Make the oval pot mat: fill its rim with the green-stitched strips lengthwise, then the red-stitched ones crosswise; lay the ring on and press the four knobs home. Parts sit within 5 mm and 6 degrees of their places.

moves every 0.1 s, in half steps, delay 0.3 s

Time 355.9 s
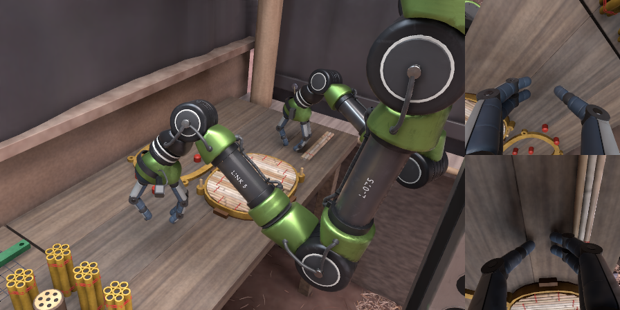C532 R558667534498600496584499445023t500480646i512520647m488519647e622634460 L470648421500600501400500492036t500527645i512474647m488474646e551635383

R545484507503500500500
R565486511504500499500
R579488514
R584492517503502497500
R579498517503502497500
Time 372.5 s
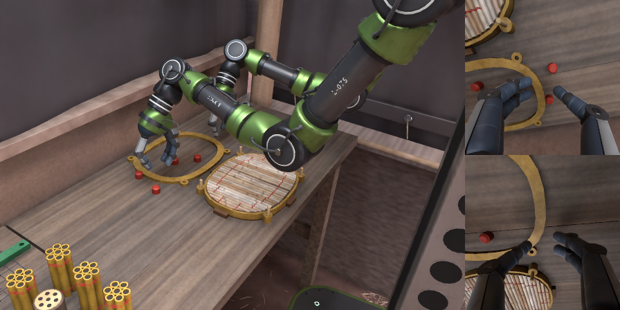C532 R498659538502600500555499583033t500474646i512525647m488525647e587611519 L458655481500600500427500432033t500526645i512476647m488476646e536606436

R467516526 L491536514
R481508515 L498522504
hold
L501502499500500500500
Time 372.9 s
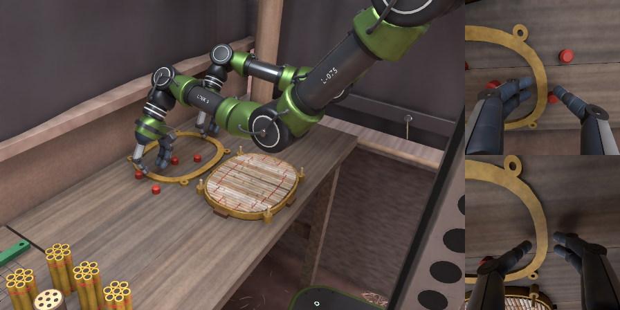C532 R490664544501600500555500583033t500474646i512525647m488525647e578606523 L455663487500600500435500424033t500526645i512476647m488476646e531601442

L501500499
hold
hold
R500510497 L501508499
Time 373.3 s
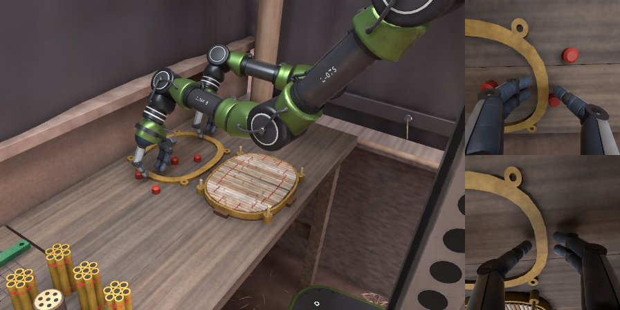C532 R489664545501600500555500583033t500474646i512525647m488525647e577606524 L455664487499600500435500424033t500526645i512476647m488476646e530600442

R500518497 L501518499500498500500
R500522497 L501522499
R501518499 L500518500
hold
hold
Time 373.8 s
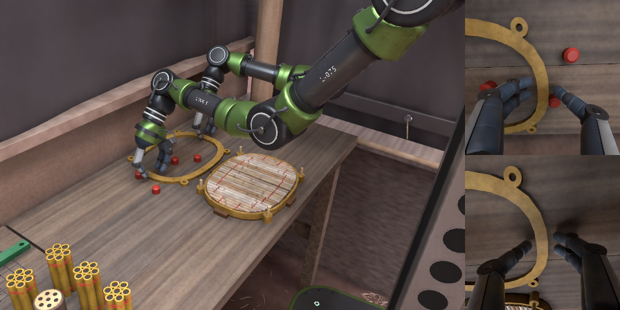C532 R488666545501600500555500583033t500474646i512525647m488525647e577605524 L455666487500600500436500423033t500526645i512476647m488476646e530600443

hold
Rt500505500i500495500m500495500 Lt500497500i500504500m500504500
Rt500512500i500488500m500488500 Lt500489500i500511500m500511500
Rt500505499i500495499m500497499 Lt500491500i500508500m500508500
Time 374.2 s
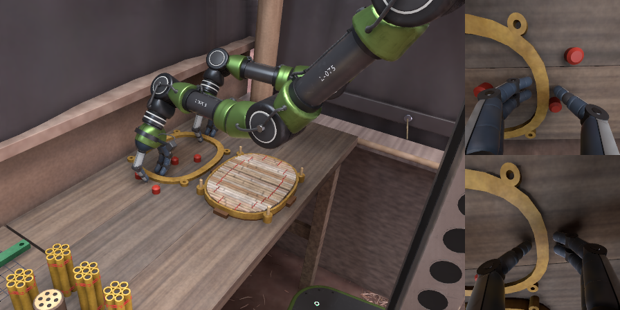C532 R488668545501600500555500583033t500474646i512525647m488525647e577605524 L454668487500600500436500423033t500526645i512476647m488476646e529600443

Rt500509497i500492498m500493498 Lt500497499i500503499m500503499
Rt500511496i500491497m500492497 Lt500496498i500505498m500503499
Lt500492497i500508497m500505498
hold
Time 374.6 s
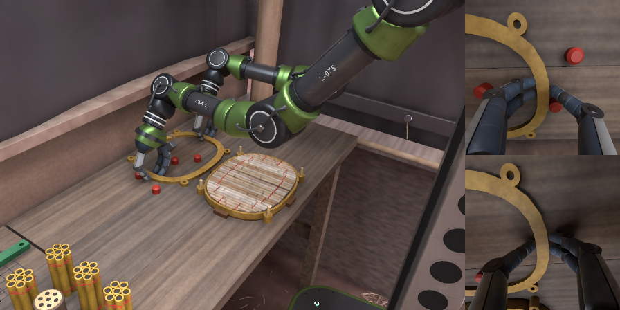C532 R488668545501600500555500583019t500481645i512517647m488518646e577605524 L454668488500600500436500423019t500518645i512481647m488483646e529600443

Lt500492497i500510497m500506498
Li500511497
hold
Lt500493498
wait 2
R501498499t500507497i500494498m500495498 L501496499t500494498i500508497m500503499
R503494497t500505498i500495499m500496499 L501492499t500496499i500507498
R503488497i500496499 L503486497t500497499i500506498m500502500
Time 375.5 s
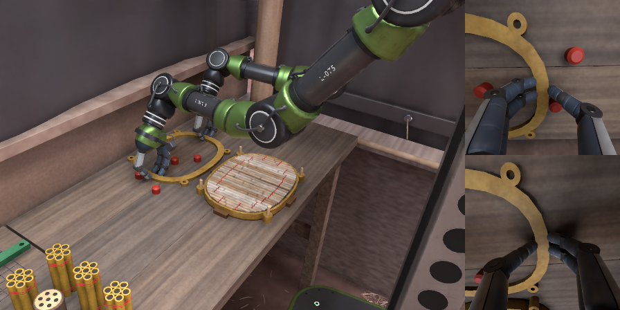C532 R488668545501600500555500583015t500484645i512516646m488516646e577605524 L454668488500600500436500423015t500516644i512482647m488486645e529600443

R503482497t500504499m500497500 L504482496m500501500
R507480493i500497499 L510482493t500498500
R513482490t500504499m500498499 L516482491t500499500
R517486489t500504499 L519486488i500502500
R519490488t500503499 L520492486t500499500i500501500m500501500
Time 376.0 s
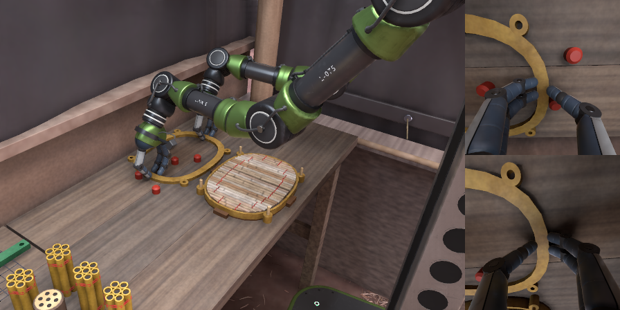C532 R489666545501600500555500583016t500483645i512516646m488516646e577606524 L455666487500600500436500423011t500514644i512485646m488487645e530600442

R516494488 L517496489t500501502i500499502m500500502
R513498490 L512498492t500501501i500499501m500499501
Rm500499500 L509500495t500501501m500500501
R504498496
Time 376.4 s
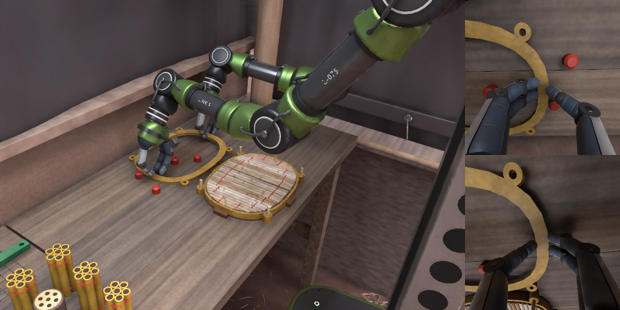C532 R491664543501600500555500583016t500483645i512516646m488516646e580607522 L457664486500600500436500423008t500513644i512488645m488487645e533602440

hold
hold
hold
hold
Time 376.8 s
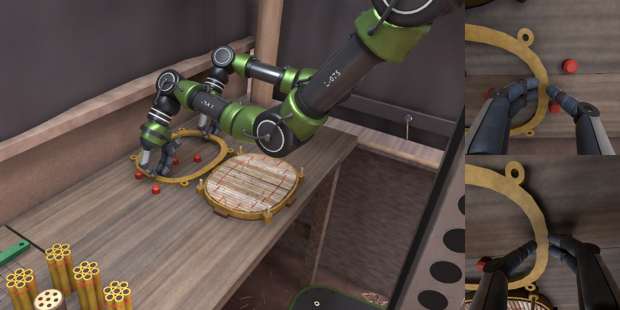C532 R492665542501600500555500583016t500483645i512516647m488516646e581608522 L458664485500600500436500423010t500514645i512487646m488487647e533603440

Rt500502500m500498500
Rt500498502i500501501m500500501
Rt500498501m500500501
Rt500502500i500498500m500498500 Lt500502500i500498500m500497500
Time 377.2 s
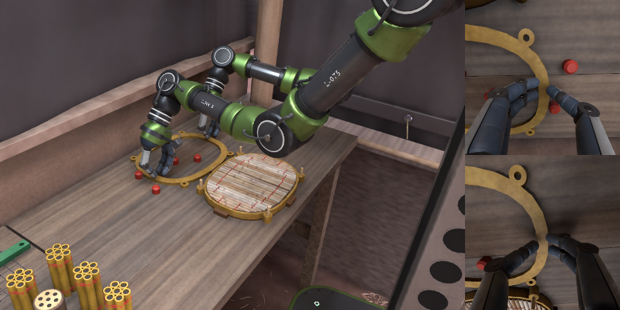C532 R492664542501600500555500583012t500485645i512514646m488515646e581608522 L458664485500600500436500423010t500514645i512487646m488487647e533603440

R500498500500502500500t500501499i500499499m500499499 L494498503500496500500t500510500i500490500m500490500
R499498501499506501500t500496500i500504500m500503500 L484498507500492500500
R499500501499508501500t500491501i500509501m500508501 L478500509501488501500
R499504501500508500500t500491501i500509501m500508501 L478504509500488500500
R500506500500506500500m500506500 L484506507501490501500
R500506500 L490506504
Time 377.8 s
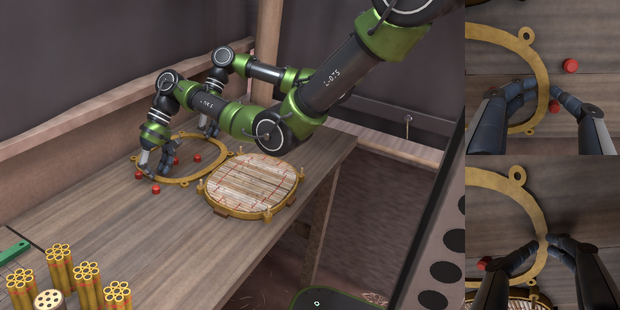C532 R492664542501600500556500583015t500484645i512515646m488516646e581608522 L457664486500600500438500422027t500523645i512479646m488479647e531601441

R500508500 L496508501
R501512499i500501500 L500512500
R501514499 L501514499
R501514499 L501514499
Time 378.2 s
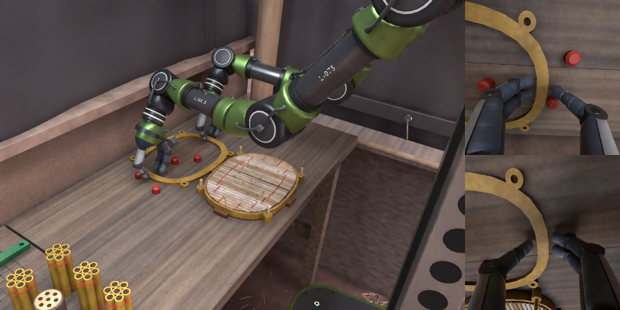C532 R491666543501600499559500581029t500476646i512522647m488522647e581608522 L454665487499600500442500419030t500524645i512477646m488477647e529599443

L501510499
R501504499
hold
Rt500502500i500498500m500499500 Lt500499500i500501500m500502500
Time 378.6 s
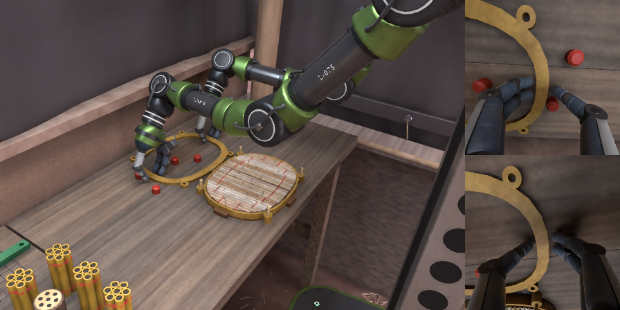C532 R491668543501600499559500581029t500476646i512523647m488523647e581608522 L454668487499600501442500418030t500524645i512477646m488477647e528599443

Rt500505500i500495500m500495500 Lt500496500i500505500m500505500
hold
Rt500505500i500495500m500495500 Lt500496500m500505500
Rt500502500i500498500m500498500 Lt500496500i500505500m500504500
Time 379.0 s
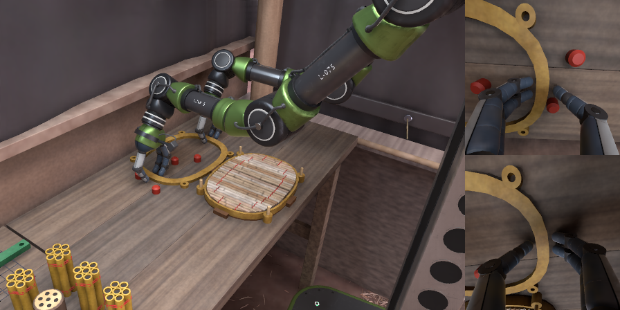C532 R491668543500600500559500581027t500477646i512522647m488522646e581608522 L454668487499600501442500418028t500523645i512478646m488479647e528599443

Rt500504499i500498499m500498499 Lt500496500
Ri500498499 Lt500499500i500501500
Lt500499499i500501499m500502499
Rm500499500 Lt500497499i500502499m500503499
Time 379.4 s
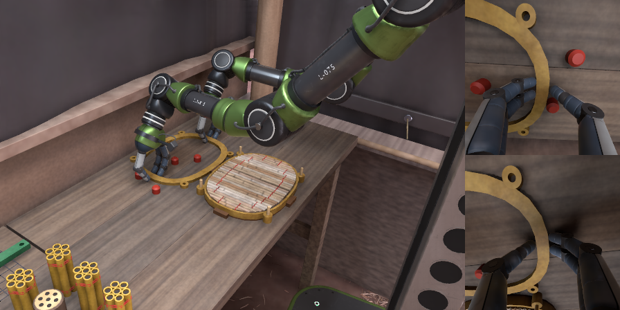C532 R491668542500600499559500581019t500481645i512517646m488517646e581608522 L454668487499600501442500419018t500519645i512483647m488483647e528599443

hold
R503500500 L501498499
R503496500500500497500 L503496500499500499500t500498500
R503492500499500496500 L503492500497500497500
R503486500497500494500 L503486500496500496500
R501484501497498494500 L509484497496496496500
R500486503496494496500 L514484495496494496500
R498490504497490497500 L521488494497490497500
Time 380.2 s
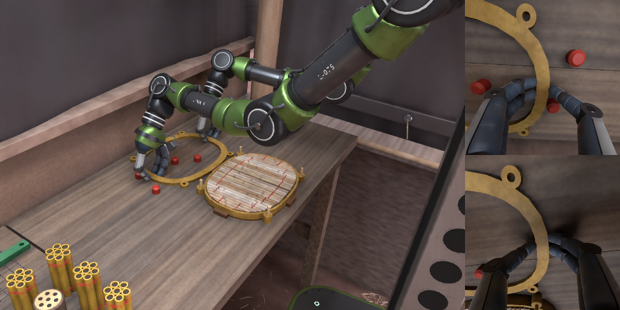C532 R491668543502600499559500581018t500482645i512517646m488517646e580607522 L454668487500600500442500419017t500518645i512483646m488484646e528598444

R501494504497486497500 L524492491497488497500
R500498503499486499500i500499500m500499500 L524498491499488499500m500502500
R500502503t500499501i500501501m500501501 L520502492499490499500i500501500
R500506500500494500500t500500501m500500501 L513506493500492500500t500501501i500499501m500499501
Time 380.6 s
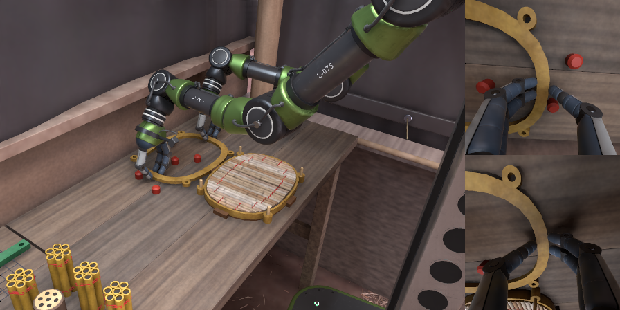C532 R491666543504600497556500583016t500483645i512516646m488517646e578606523 L456666487502600498445499417015t500517645i512484646m488485646e528599444

R500508500t500502500i500499500m500499500 L507506496t500498500i500501500m500501500
Rt500501500i500499500m500499500 Lt500500501i500500501m500499500
Ri500498500m500499500 Lm500499500
Rt500499500m500499500
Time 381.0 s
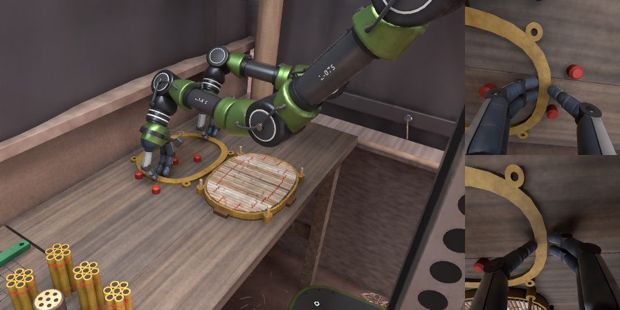C532 R491666544505600497552500585017t500483645i512517646m488517647e577605524 L459666486503600497449499414015t500517645i512484646m488486647e530599443

R503502500
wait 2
Rt500493501i500507500m500506500 L501500499t500506500i500495500m500494500
Rt500488501i500509500m500509500 L500498500t500510500i500492500m500492500
Rt500488500 L490496504501506501500t500511499
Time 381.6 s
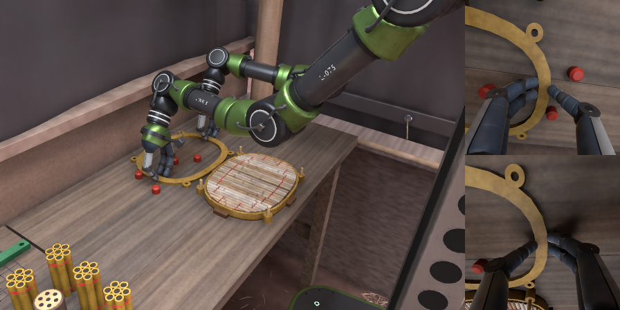C532 R491667544505600497552500586015t500484645i512515646m488516647e577605524 L459666486502600497450499413014t500516646i512485647m488485646e529599444

Rt500494500 L479494506504512504500t500506500
Rt500500499 L474496508505516506500t500501500
Rt500502500 L476500506504514504500t500498500
Rt500502500 L484506504
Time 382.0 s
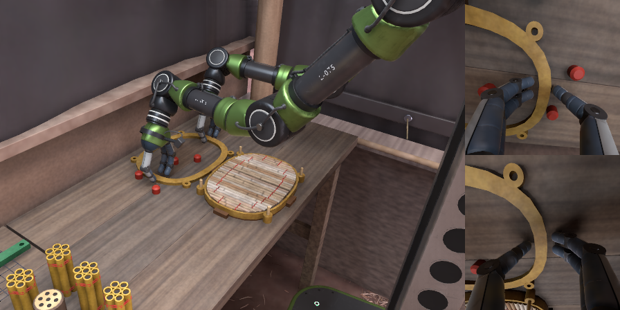C532 R491667544505600497552500586035t500472646i512524646m488524647e577605524 L458666486502600498448499415032t500526645i512477647m488478647e529599444

L493510501
Rt500501500 L500512500501502501500
L501510499
hold
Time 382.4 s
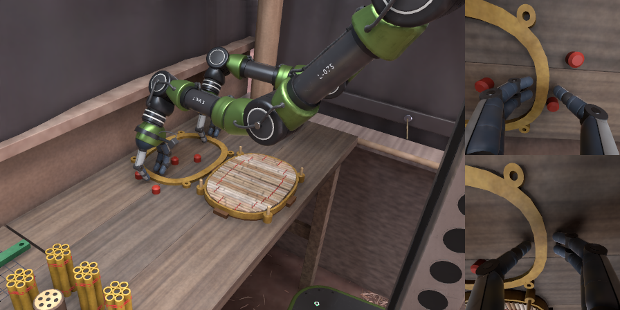C532 R491667544505600497552500586033t500474645i512524646m488524647e577605524 L454667487500600500443500418030t500525645i512477647m488477647e528598444

hold
hold
Lt500496500i500504500m500504500
Li500505500m500505500
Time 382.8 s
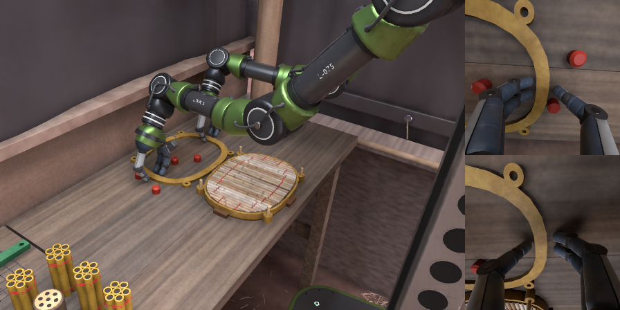C532 R491667544505600497552500586033t500474645i512524646m488524647e577605524 L454668487500600500443500418030t500525645i512477647m488477647e528598444

Lt500496500
Lt500496500i500505500m500505500
Lt500496500i500505500
Lt500501500i500501500m500501500
Lt500499499i500501499m500501499
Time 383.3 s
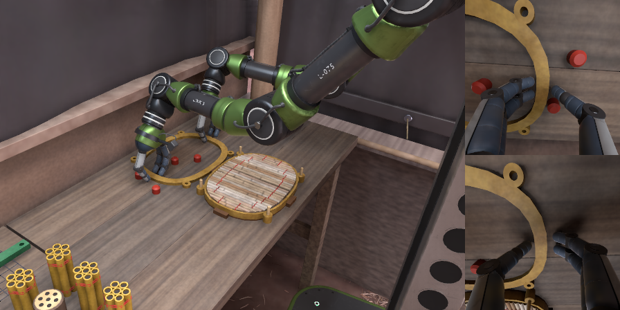C532 R491667544505600497552500586033t500474645i512524646m488524647e577605524 L454668487500600500443500418023t500521645i512480647m488482646e528598444

Lm500501499
Lt500497500i500502500m500503500
Li500502500
L501498499499500501500t500498500
L501494499m500503499
L503486500494500503500
L503478500493500504500
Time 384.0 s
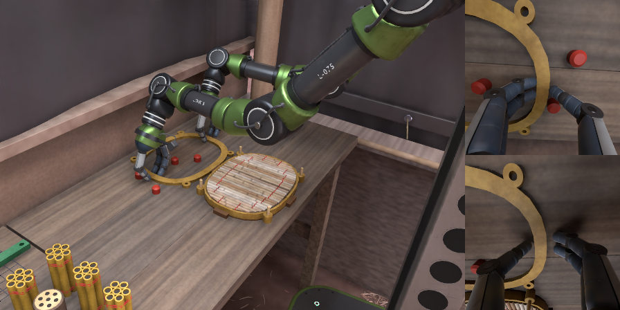C532 R491667544505600497552500586033t500474645i512524646m488524647e577605524 L454668488499600500443500418018t500518645i512483646m488483647e528598444

L504470502490500507500
L506466503490500510500
L506466503490500510500
L508468503490498507500
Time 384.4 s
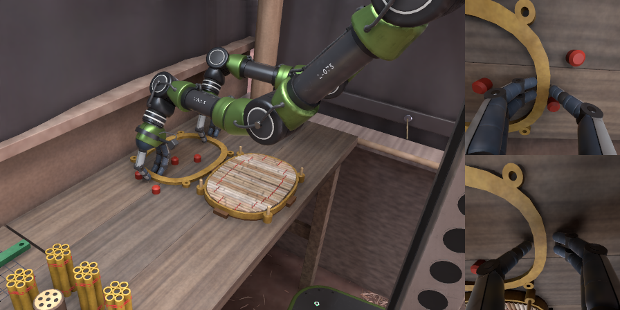C532 R491667544505600497552500586033t500474645i512524646m488524647e577605524 L454666488498600497443497418018t500519645i512483646m488484646e529598445

L511476498491496505500
L513484493494494503500
L514492489497492503500
L516498488500492500500
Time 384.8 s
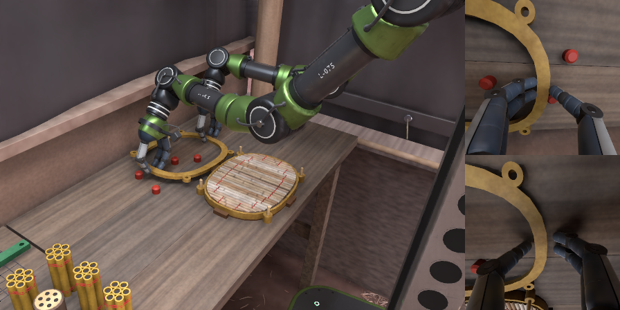C532 R491667544505600497552500586033t500474645i512524646m488524647e577605524 L455661488494599492443490418018t500519645i512483646m488484646e530598446

L514506489501494499500
L510510490504496496500
L504516493506496495500
L500518494507498490500
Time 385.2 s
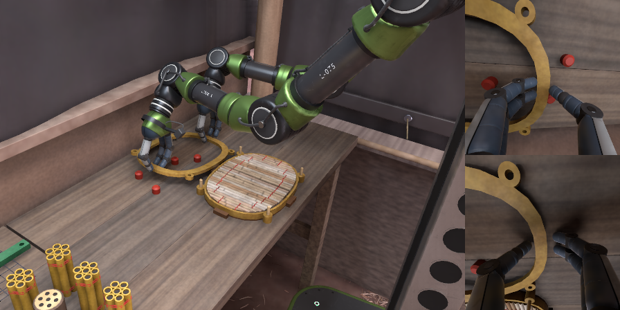C532 R491667544505600497552500586033t500474645i512524646m488524647e577605524 L457660487493599490446488416018t500519645i512483646m488484646e531600445

L499522496507498487500
L499522496507500487500
L499522496509500489500
L499518496507500490500
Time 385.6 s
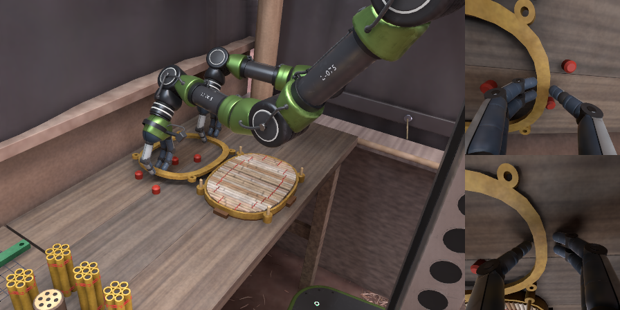C532 R491667544505600497552500586033t500474645i512524646m488524647e577605524 L458663486497600493448492415018t500519645i512483646m488484646e530599444

hold
hold
L501502499
hold
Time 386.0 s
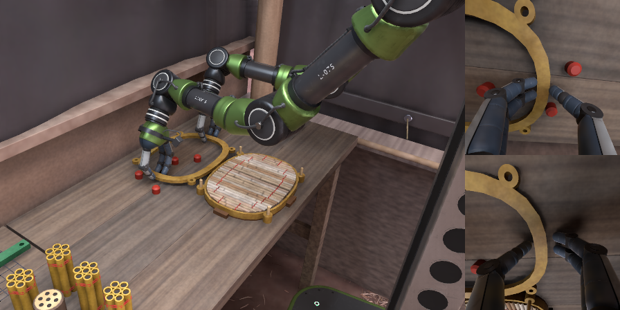C532 R491667544505600497552500586033t500474645i512524646m488524647e577605524 L457666486503600497447499415018t500519645i512483646m488484646e528598444

hold
hold
hold
hold
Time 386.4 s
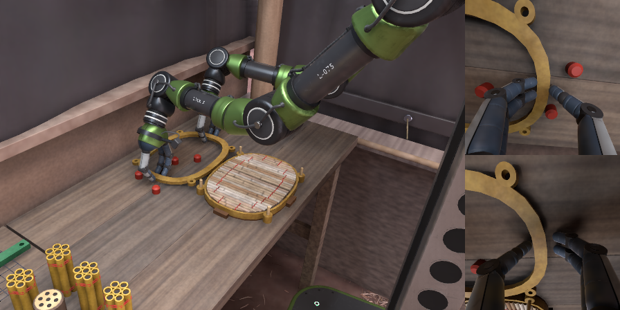C532 R491667544505600497552500586033t500474645i512524646m488524647e577605524 L457667486504600497447500415018t500519645i512483646m488484646e528598444

Lm500501500
Lt500499500i500500501m500500501
Lt500502500i500498500m500498500
Lt500503500i500497500m500497500
Lt500505500i500496499m500496499
Li500495500m500495500
Lm500495500
hold
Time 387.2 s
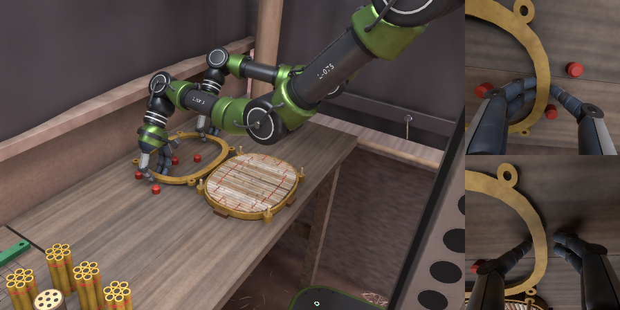C532 R491667544505600497552500586033t500474645i512524646m488524647e577605524 L457667486504600497447500415022t500521645i512481647m488482647e528598444

R502498496 L501498499500502500500t500501500
R504500493 L500500497500504500500i500499500
R505500490500502500500 L500502497500506500500
R507502490 L500502497500508500500
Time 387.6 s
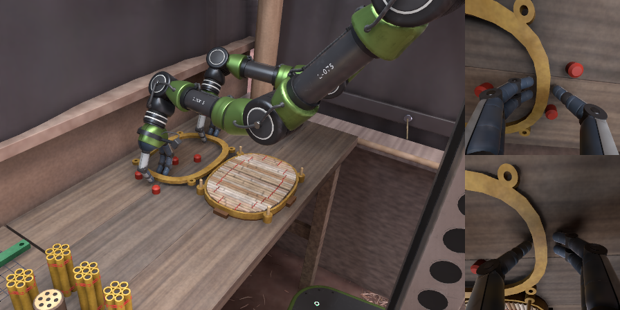C532 R491667544505600497552500586033t500474645i512524646m488524647e577605524 L457667486504600497447500415029t500524645i512477646m488477646e528598444

R506502492 L500502497
hold
L501500499500502500500
hold
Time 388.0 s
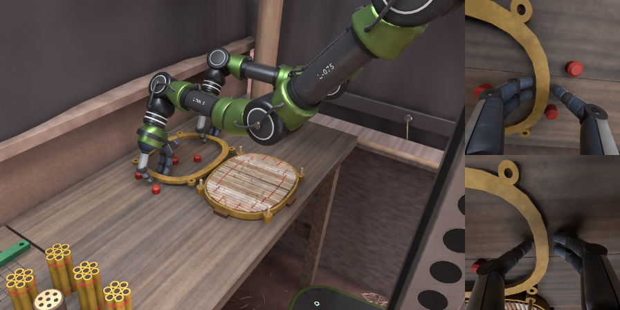C532 R492667543505600497552500585033t500474645i512524646m488524647e578606524 L457667486504600497445500417031t500525645i512477647m488477646e528599444

hold
Rt500504500i500496500m500496500 Lt500496500i500504500m500504500
Rt500505500m500495500 Lt500495500i500505500m500505500
R501500499t500505500i500496500m500495500 Li500505500
Rt500505500i500496500m500495500 Lt500495500i500505500m500505500
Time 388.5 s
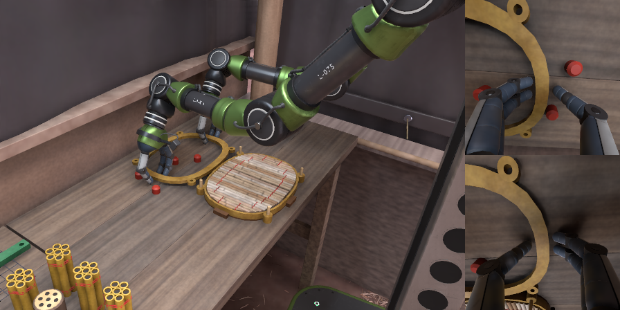C532 R492668542505600497552500585033t500474645i512524646m488524647e578606523 L457668485504600497444500417031t500525645i512477647m488477646e528599444

Rt500504500i500496500m500496500 Lt500494498i500504499m500504499
Ri500496500 Lt500487495i500510497m500510497
Rt500502499i500499500m500498499 Lt500488495i500510496
Rt500506498i500496499m500495498 Lt500489496i500511496m500509497
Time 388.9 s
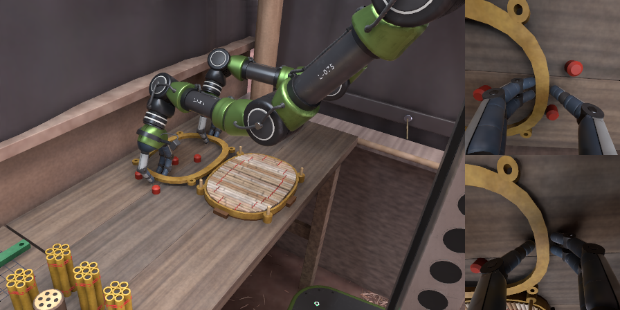C532 R492668542505600497552500585022t500481645i512520646m488519647e578606523 L457668486504600497444500417019t500519645i512482647m488482646e528599444

Rt500510496i500494498m500492497
Rt500510496i500493497
R501498499i500494498m500492497 Li500510497
R501488499e496486501 L503488497e499488501
R501470499t500509496i500494498m500491497e496470501 L503472497e499472501
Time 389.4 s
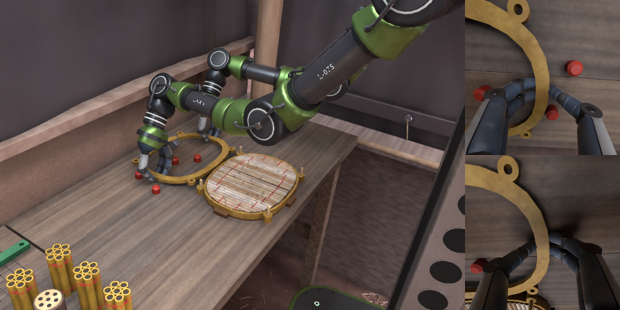C532 R492668542505600497552500585015t500484644i512516645m488516646e578606523 L457668486504600497444500417016t500516644i512483646m488484646e528599444

R501452499t500510496e496454501 L504452499t500490497e499454501
R501438499i500493498e496444501 L503440500e497444503
R501436499m500490497e496440501 L501436499e497440503
R501446499e494440503 L501446499t500490497i500509497m500507498e496440504
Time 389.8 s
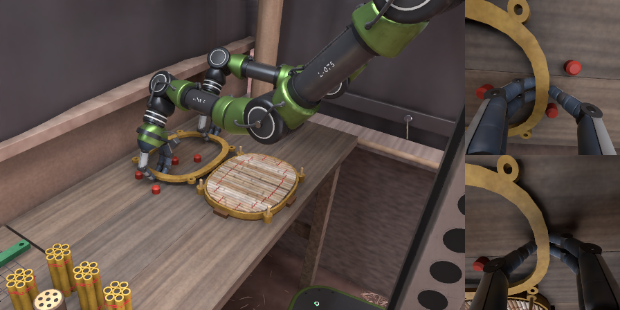C532 R492665542505600497552500585015t500484644i512516645m488516646e578603523 L457665486504600497444500417016t500517644i512483646m488484646e529596444

R501464499e494456503 L501462499t500491497i500508497m500506498e496454504
Lt500492497
R501492499500502500500 Lm500505498
Lt500493497i500507497
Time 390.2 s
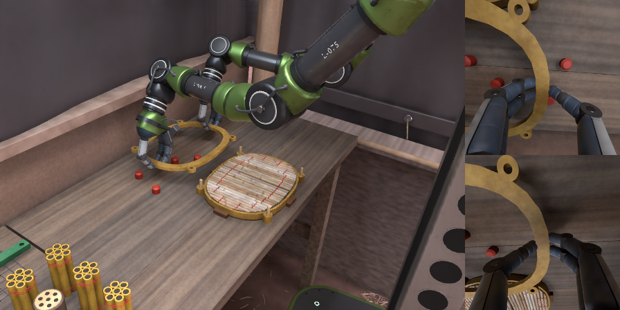C532 R492656542505600497552500585015t500484644i512516645m488516646e578595523 L457656486504600497444500417016t500517645i512483646m488484646e528587444

hold
R501496499500500500500
Lt500491497i500509498m500507498
Lt500489496i500510497m500508497
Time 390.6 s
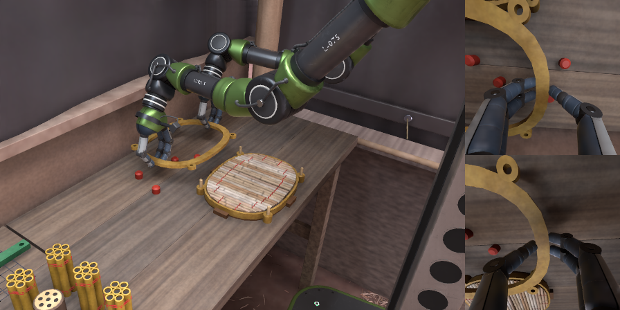C532 R492655542505600497553500585015t500484644i512516645m488516646e578594523 L457655486504600497444500417016t500517644i512483646m488484646e528586444

R506498497 L504498496
R510498493t500509497i500494498m500491497 L510498493
R519498488 L517498489501500501500t500490497i500509497m500507498
R523496484501500501500 L526498484
R532498478 L533498480
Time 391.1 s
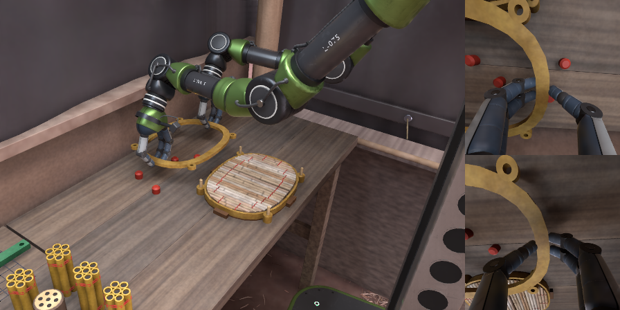C532 R492655542505600497553500585015t500484644i512516645m488516646e578594523 L457655486504600497444500417016t500517644i512483646m488485646e529587443

R538498476 L539498474501500501500t500491497
R545498469503500503500 L546496470i500508497m500506498
R552498465 L551496466503500503500t500492497m500505498
R556498461501500504500 L556496464i500507497
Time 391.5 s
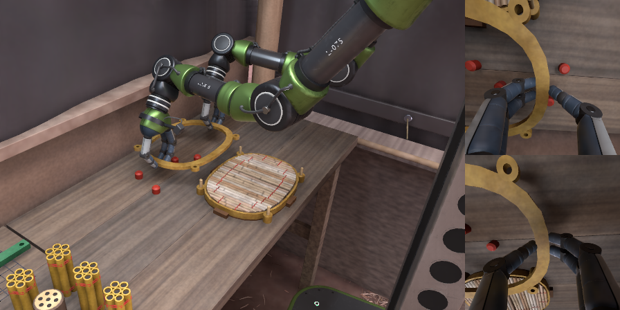C532 R495655540505600497553500585015t500484644i512516645m488516646e583596521 L461655483503600498444500417016t500517645i512483646m488485646e533591440

R559498458501500504500t500508497m500492497 L558498462503500503500
R559498458 L559498461501500504500i500507498
R559498461503500503500 L558500459
R558498462 L558498459
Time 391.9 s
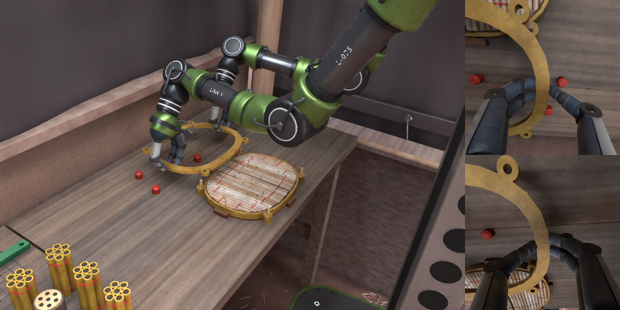C532 R503655535503600499553500585015t500484644i512516645m488516646e592600516 L468655478502600499444500417016t500517645i512483646m488485646e542596433

R558498462501500501500 L559498461501500501500
R558498462 L561498459
R559500461 L561500459
R559500461 L561500459
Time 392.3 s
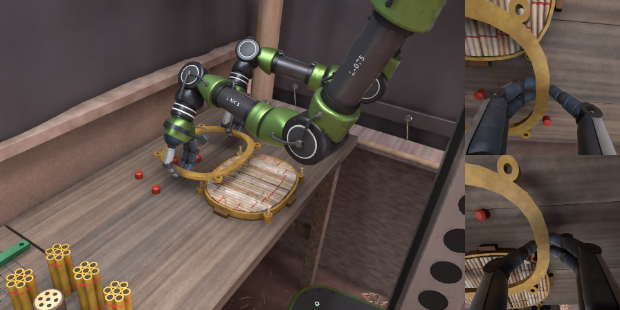C532 R512655529501600500553500585015t500484644i512516645m488516646e603603511 L477655472500600499444500417016t500517645i512483646m488484646e550601426

R559500461 L561500459
R559500461 L561500459
R559500461 L559502461
R559502461 L559502461
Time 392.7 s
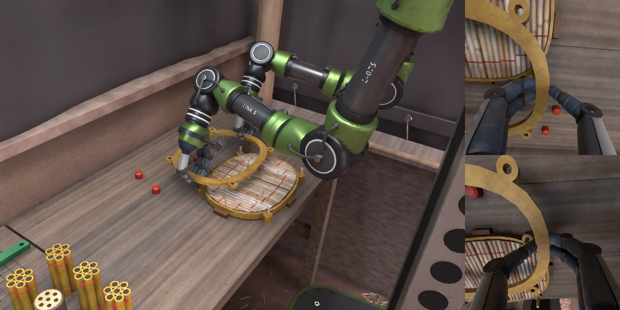C532 R521655523501600500553500585015t500484644i512516645m488516646e612605507 L486655466499600500444500417016t500517645i512483646m488484646e558603418

R559502461 L559500461
R555502462 L555500462
R549500465 L551500466
R542502472 L543502470
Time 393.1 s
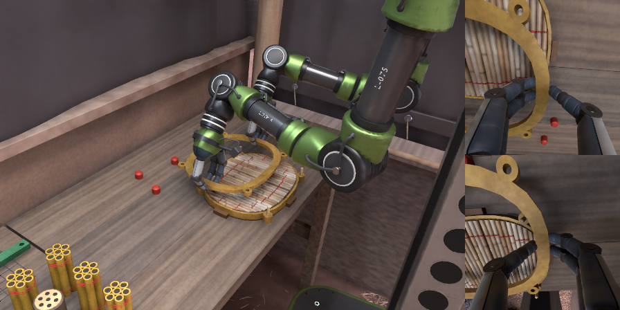C532 R530655517501600500553500585015t500484644i512516645m488516646e622605504 L496655460499600500444500417016t500517645i512483646m488484646e566605411

R535502476 L536506474
R527504482 L529508481
R522504485 L520508486i500508497m500506498
R514504492 L514506492
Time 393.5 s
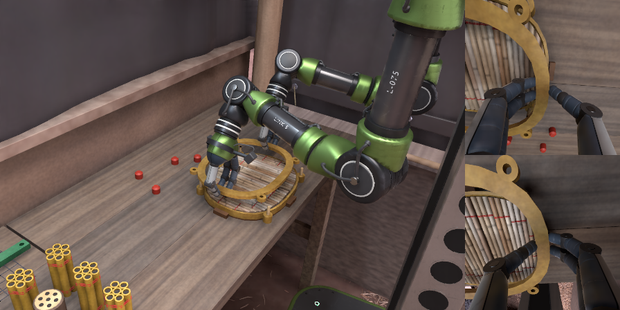C532 R537656512501600500552500585015t500484644i512516645m488516646e630604502 L503655455500600500444500417016t500517645i512483646m488484646e571605405

R509502495
hold
hold
hold
